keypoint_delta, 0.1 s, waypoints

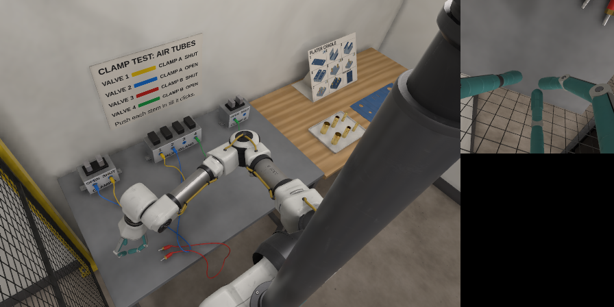R -263 999 367, -26 96 -11, 43 1 -90, 18, tips 0 -28 199, 7 4 200, -8 4 200. Base. Camera 1955, 6 78 63, 100 -8 0

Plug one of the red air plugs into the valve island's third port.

R523501448498501481519500484t500500500i500500500m500500500 B501501500
